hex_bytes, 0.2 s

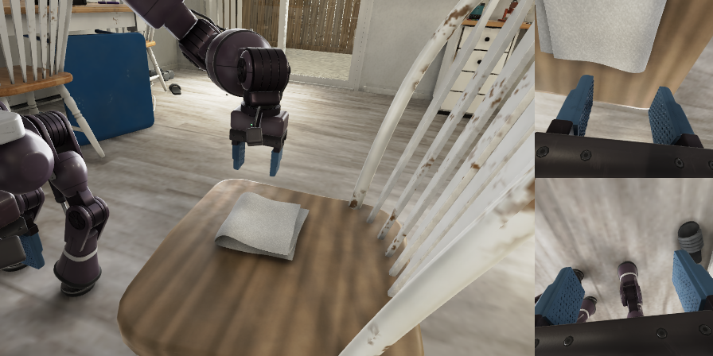R -305 303 283, 0 100 0, -35 0 -94, 94. L -6 280 584, -3 100 1, -97 -3 25, 60. Camera 836, 2 47 88, 100 -5 0

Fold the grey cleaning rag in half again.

8007FF8008008008000008436738E17D88038007E5
